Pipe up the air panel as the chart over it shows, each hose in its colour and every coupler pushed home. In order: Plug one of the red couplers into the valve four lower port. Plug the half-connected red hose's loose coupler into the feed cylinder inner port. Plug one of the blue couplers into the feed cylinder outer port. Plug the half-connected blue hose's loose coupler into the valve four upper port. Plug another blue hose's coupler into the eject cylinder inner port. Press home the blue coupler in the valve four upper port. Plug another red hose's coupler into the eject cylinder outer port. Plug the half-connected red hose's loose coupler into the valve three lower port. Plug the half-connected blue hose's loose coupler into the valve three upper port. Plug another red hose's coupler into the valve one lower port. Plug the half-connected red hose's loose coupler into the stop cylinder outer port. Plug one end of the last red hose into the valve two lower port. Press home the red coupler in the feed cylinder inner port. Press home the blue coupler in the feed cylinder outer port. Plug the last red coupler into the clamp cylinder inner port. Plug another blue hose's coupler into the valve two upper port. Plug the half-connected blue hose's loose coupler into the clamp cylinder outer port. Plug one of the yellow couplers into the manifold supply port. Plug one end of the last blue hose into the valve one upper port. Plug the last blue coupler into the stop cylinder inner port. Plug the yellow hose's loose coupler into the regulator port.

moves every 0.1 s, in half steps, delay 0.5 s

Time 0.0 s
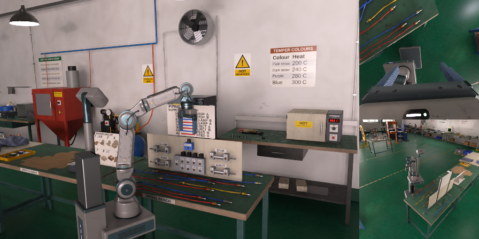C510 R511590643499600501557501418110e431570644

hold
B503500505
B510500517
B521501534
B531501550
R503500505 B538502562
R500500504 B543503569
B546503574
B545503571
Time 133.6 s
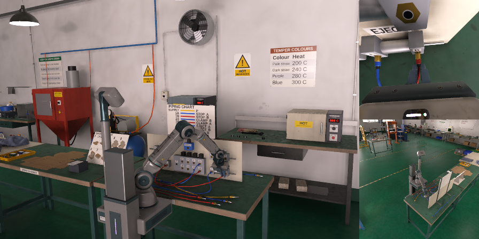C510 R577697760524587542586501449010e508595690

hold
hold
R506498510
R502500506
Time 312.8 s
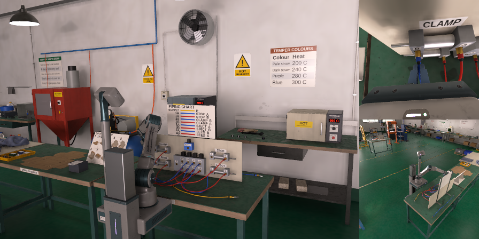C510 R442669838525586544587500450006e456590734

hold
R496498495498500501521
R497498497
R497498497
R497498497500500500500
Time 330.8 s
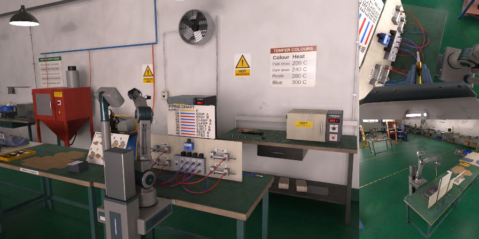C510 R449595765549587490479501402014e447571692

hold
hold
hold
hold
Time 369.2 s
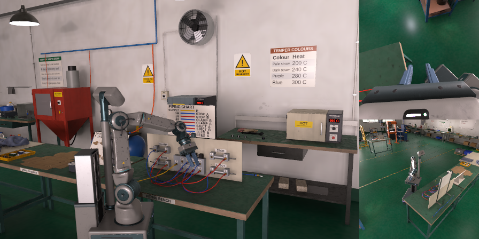C510 R522640645537587467432501427034e419570635

R499500501 B510499444
B508499451
B507499458
B505499467
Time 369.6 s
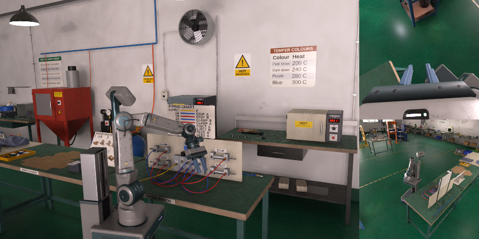C510 R529640619529587459417501445034e427570632

B504499476
R499500502 B502499485
B502499493
R501500503 B505499498
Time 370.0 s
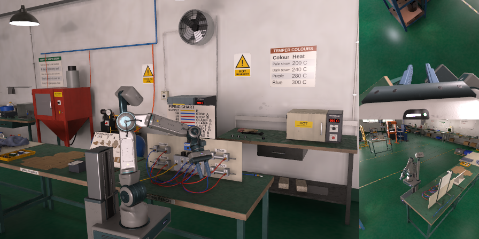C510 R530640600522587455409501458034e432570629

B513499500
B522499502
B532499504
B540500507
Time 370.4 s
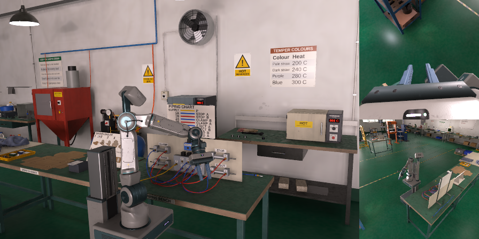C510 R530640593519587454407501464034e434570628

R501500498 B547500508
B554500508
B560500506
B565501506
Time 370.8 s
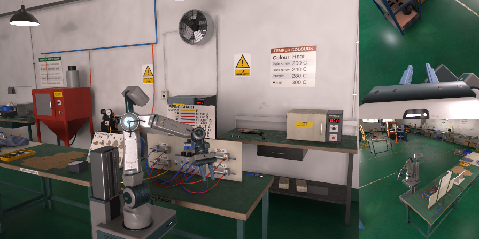C510 R535640589518587453406501465034e438570625

B569501506
B571501506
B573501504
B573501504
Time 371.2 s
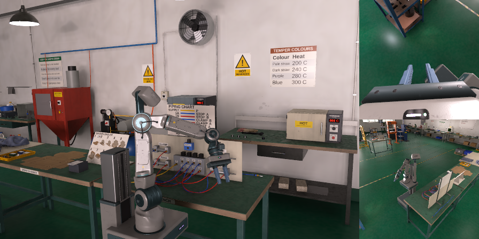C510 R553639579519586453406501465034e454570616

B572502503
B570502502
B567501501
B562501498
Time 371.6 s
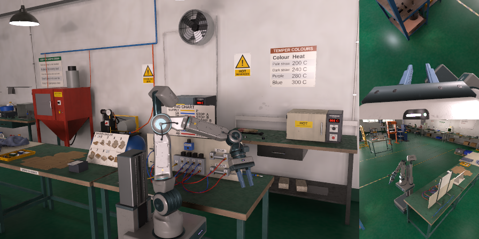C510 R578640565519587454407501464034e479570602

B556501499
B550501499
B543501499
B535501498
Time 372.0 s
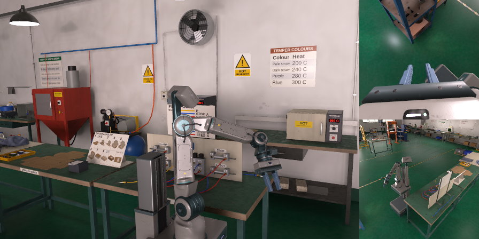C510 R605640552519587454407501464034e505570587

B526501498
B517501498
B508501498
B503501501
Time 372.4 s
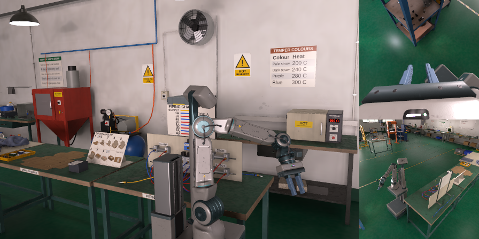C510 R625640541519587454407501463034e526570575

B505501508
B510501516
B515501524
B520501529
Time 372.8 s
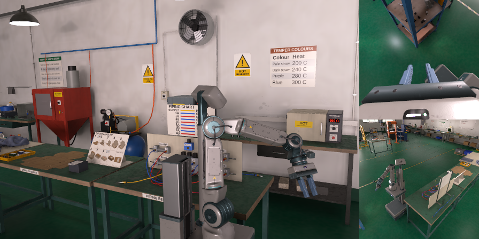C510 R633640536519587454407501464034e537570570

B524502535
R502500501 B529502540
B533502544
B537502549
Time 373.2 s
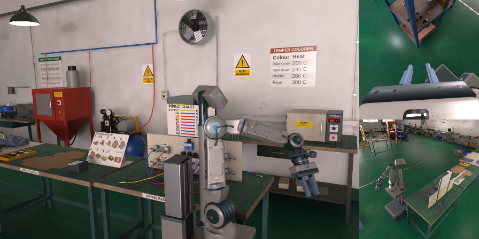C510 R637640537521587454408501461034e539570569

B540503556
B544503563
B547503567
R501502502 B549504571
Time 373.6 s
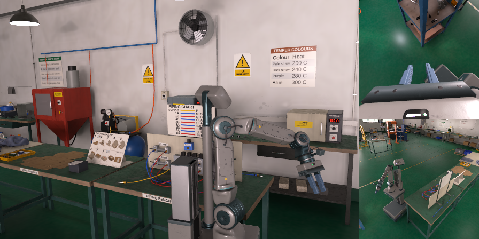C510 R648639546526587457413501451034e547570566

B552504576
B554505579
B556505580
B557505583
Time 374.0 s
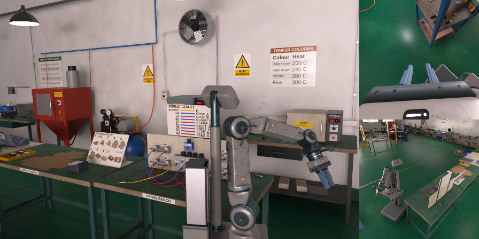C510 R666639560533587462423501436034e562570562

B558505583
B559505585
B560505585
B559505585
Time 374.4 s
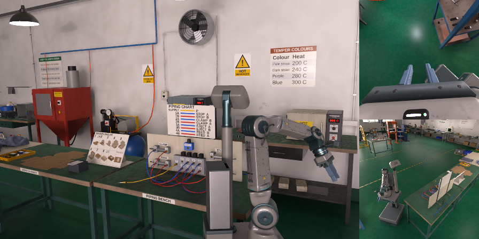C510 R684640583540587471439501420034e582570562

B559505585
B558505583
B557505581
B555505578
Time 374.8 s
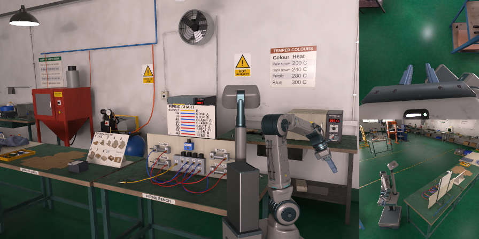C510 R698640613547587482461501408034e604570566

B553504575
B550504571
B548504568
B545503564
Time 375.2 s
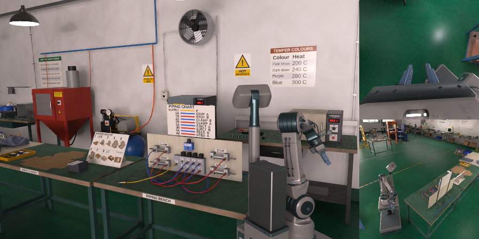C510 R703640646550587494486501401034e625570577

B542503557
B539502552
B535502547
B531502540
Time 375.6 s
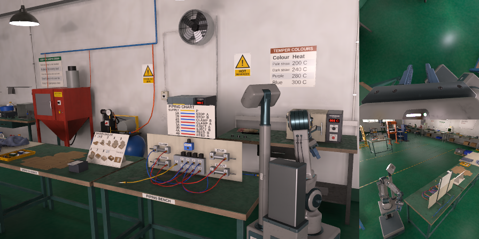C510 R701640675550587506509501400034e641570590

R501498498 B526501535
B522501527
B518501521
B513501517
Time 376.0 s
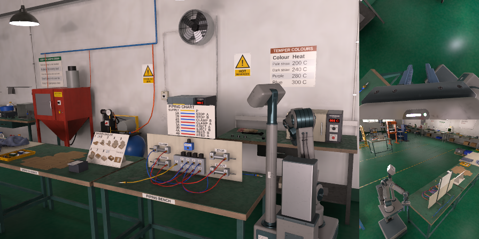C510 R695640697548587514527501404034e651570604

R503500499 B508500510
B504500505
R501500498 B506500502
B514500502
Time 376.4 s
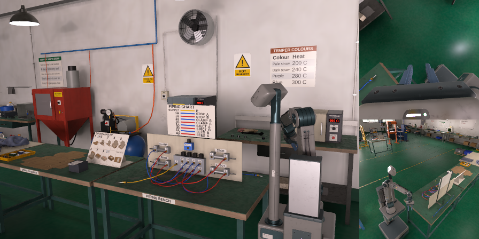C510 R689640710546587519537501407034e656570613

B527500501
B539500497
B550500493
B558499493
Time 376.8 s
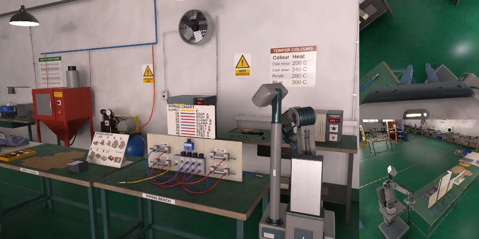C510 R688640714546587521539501408034e657570617

B564499493
B567499494
B568499495
B566499496
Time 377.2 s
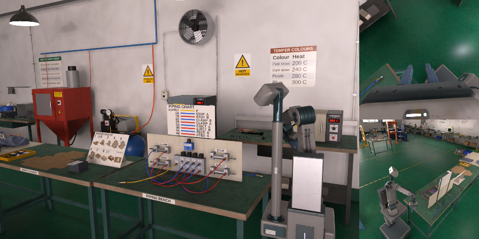C510 R692640725545587521540501409034e662570625

B561498496
B554498497
B546499499
B535499502
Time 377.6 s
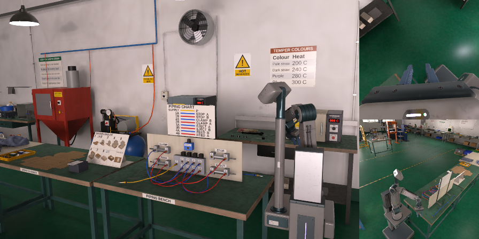C510 R705640749545587521540501408034e673570648

B523499502
B510499501
hold
hold
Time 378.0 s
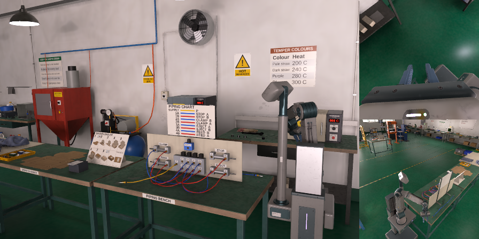C510 R718640771546587520539501408034e685570671

hold
hold
hold
R489500502500504500492 B500500500
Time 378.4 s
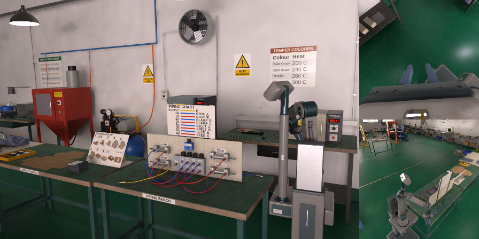C510 R721640778546587520539501408034e690570681

R473502503500510500500
R455506505500518500500
R438508505500524500500
R419512507500528500500
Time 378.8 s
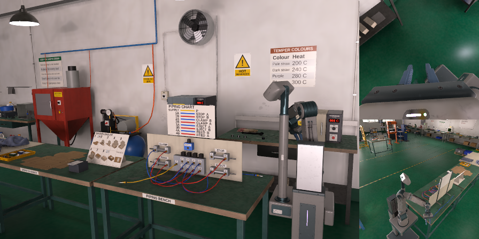C510 R721640778546587521539501408034e690570681

R405516510500532500503
R400520511500536500500
R400522514499536502504
R403526513499536502500
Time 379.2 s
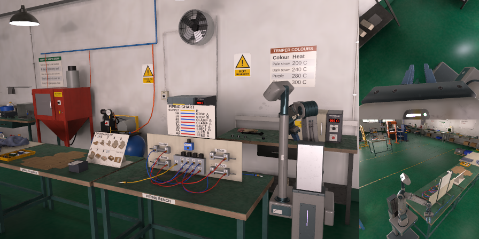C510 R714640779547587516530501405026e691570683

R403530513500536500506
R403532513500534500500
R405532514500534500500
R411540516500532500500
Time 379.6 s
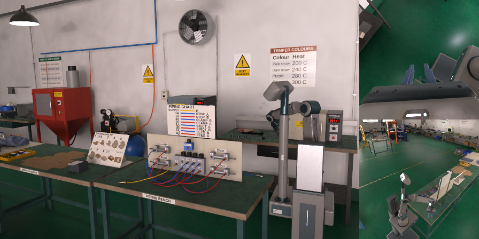C510 R694644781550586505507501400026e701570699

R415552517500530500500e443540565
R420560517502526501500e426534546
R424564515502522501505e421532533
R434574515501520503500e423534530
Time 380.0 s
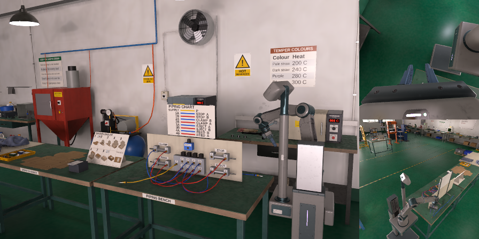C510 R674650784549587492482501402032e704578723

R442584513501518503500e428536526
R459590510502512501497e439534521
R475596507500506500500
R488598504500504500500e460532519
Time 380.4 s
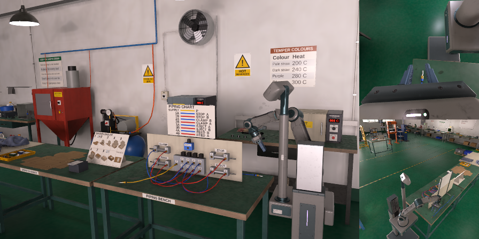C510 R656661787547586482462501407032e693586738

R495598504e459530513
R496584502e461524507
R502570504
R503550502
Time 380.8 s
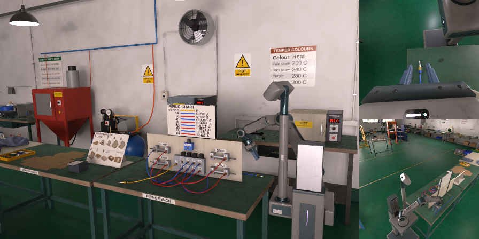C510 R646678790544587477452501412034e678594744

R501532498
R499514497
hold
hold
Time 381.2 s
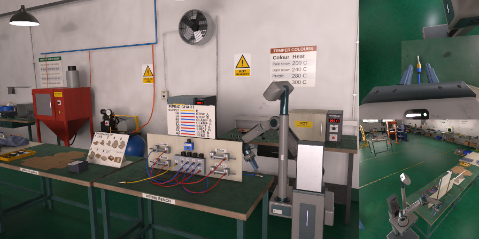C510 R644698791544586476451501413034e669601748

R502510501e492502497
R504524501
R504530501e484510499
R504528501502500501500
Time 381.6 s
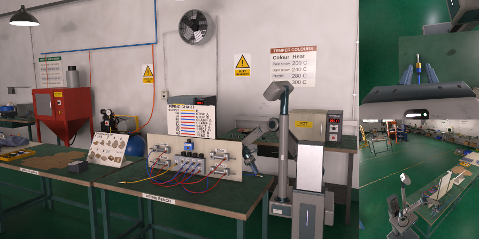C510 R645704791544587476451501413034e667604750

R501518498
hold
hold
R502502501500500500466
hold
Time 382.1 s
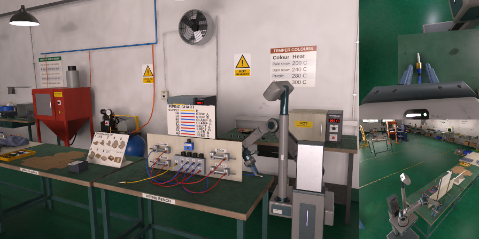C510 R645707791544587476451501413034e665605750

hold
hold
hold
hold
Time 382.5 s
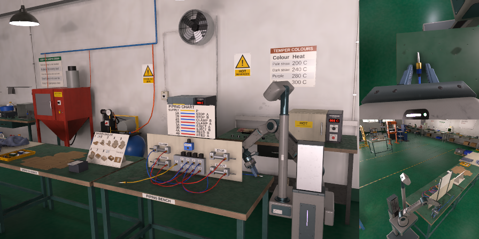C510 R645709791544587477451501413034e665606750

R504490498
R507476497
R511450495500498500500
R515432493
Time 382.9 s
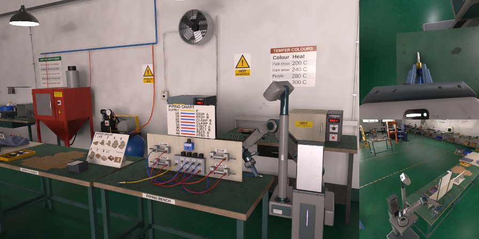C510 R645709791543587477451501413014e665606750

R516418491498496499500
R520410489498494496500
R521406488498490496500
R522404489498488496500
R524404487498488496500
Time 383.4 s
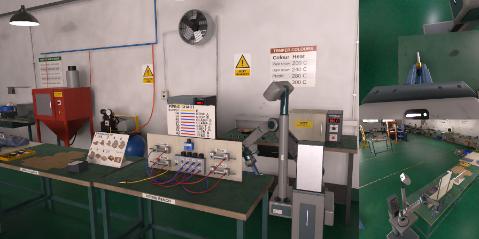C510 R647704790544587477451501413014e666603748

R524404487499488494500
R524404487499486494500
R522404489499482494500
R520406492497482493500
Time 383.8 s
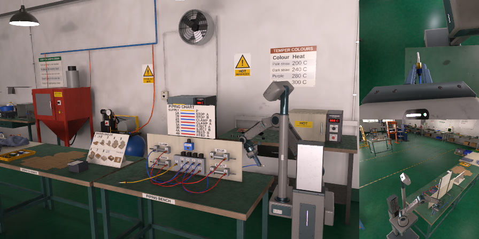C510 R650686788546586478455501410014e671593740

R519404496498480492500
R520404499500478490500
R522402500501478488500
R522402500502478487500
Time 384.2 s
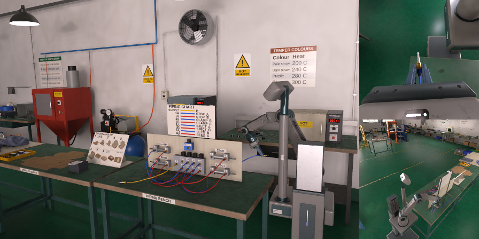C510 R655666786550585482464502407014e675585731

R520404502502476487500
R519404501500474486500
R517404500501474484500
R516404501503472485500
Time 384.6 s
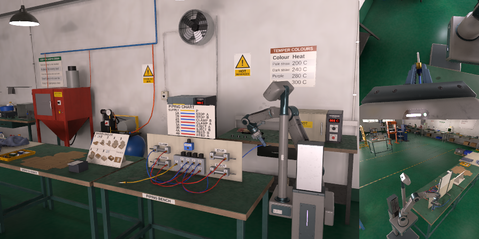C510 R659646785557582490478503402014e679580723

R515406503503472485500
R515404503504472483500
R514402505503472482500
R513398506503470482500
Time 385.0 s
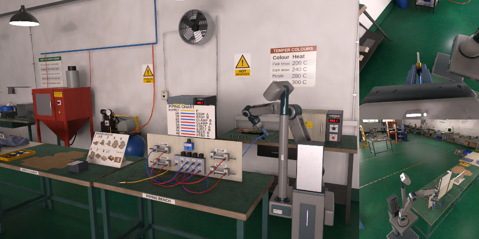C510 R663626785565576501496505400014e681577716

R514396512504470483500
R515398513507470483500
R516400511507470483500
R516400509507468483500
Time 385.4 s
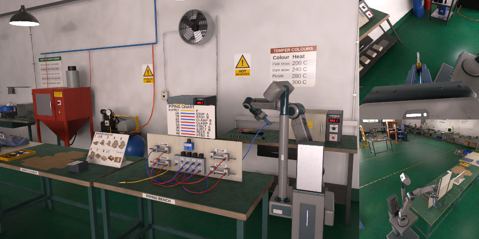C510 R667606785571569516517506402014e683575710

R513400506509468484500
R513400506509468484500
R513402509510468485500
R515404510512468486500
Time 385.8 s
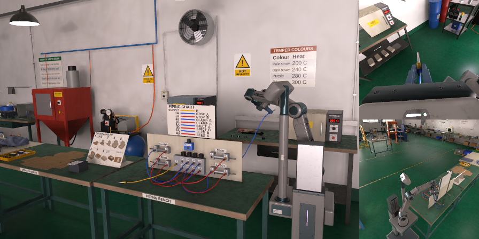C510 R669585787573559534538505408014e685573706

R515406510512468486500
R520404509514470487500
R528404509514470487500
R538406505515470489500
